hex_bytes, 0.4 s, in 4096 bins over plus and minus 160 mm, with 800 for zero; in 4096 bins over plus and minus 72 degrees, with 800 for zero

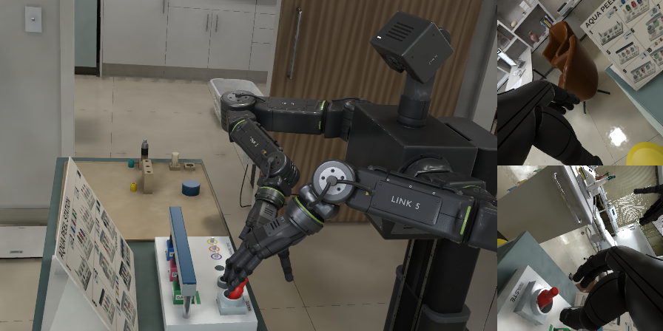R 77 683 1116, -39 91 -17, 5 -16 -99, 36, tips 13 15 105, 20 64 105, 6 64 105, -8 34 56, -18 33 50. L 78 547 834, 0 100 0, 98 0 22, 81, tips 13 10 103, 18 -89 104, 3 -90 105, -11 -90 102, -24 -88 86. Base. Camera 836, 4 39 92, 99 -11 0

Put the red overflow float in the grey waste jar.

82F82980C7FF7FB8018DB8008008008008008008008008008008008008008008008058017FE800800800000800800800800800800800800800800800800800800800800800800
